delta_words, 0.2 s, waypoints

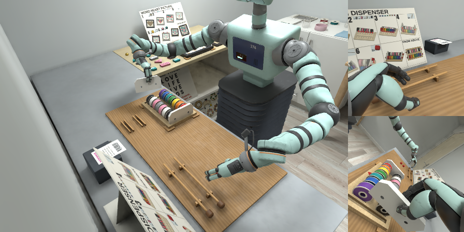R -168 562 1021, 2 97 -25, 44 -23 -87, 5, tips 13 30 104, 20 48 105, 5 48 105. L 100 622 481, -39 77 51, 80 0 60, 40, tips 12 -13 104, 20 -65 105, 5 -65 105. Base. Camera 704, -4 62 78, 100 6 0

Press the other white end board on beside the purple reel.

R right 20 down 36 away 16 tipnear 1 ccw 11 tipleft 1 close 5t501514495i499494498m500492496 L down 1 tipaway 0 open 1t500500500i500501500m500501500 B500499500
